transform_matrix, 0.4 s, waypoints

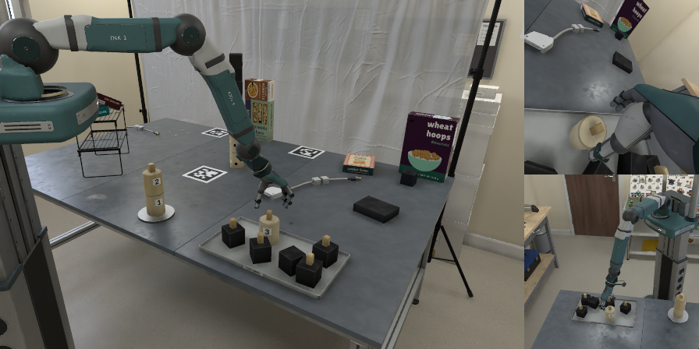R 634 177 147, -11 2 -99, 97 20 -11, 86, tips 15 -4 124, 21 97 125, 4 97 125. Base. Camera 394 -917 730, 17 90 -39, 98 -18 1
matrix: -0.193 0.975 -0.114 0.634 0.980 0.197 0.023 0.177 0.045 -0.108 -0.993 0.147; gripper: 0.086; thumb: 0.015 -0.004 0.124; index: 0.021 0.097 0.125; middle: 0.004 0.097 0.125
base: 0.000 0.000 0.000

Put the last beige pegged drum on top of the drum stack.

matrix: -0.194 0.974 -0.114 0.633 0.980 0.198 0.024 0.179 0.046 -0.107 -0.993 0.093; gripper: 0.067; thumb: 0.015 0.007 0.124; index: 0.021 0.086 0.125; middle: 0.004 0.089 0.125
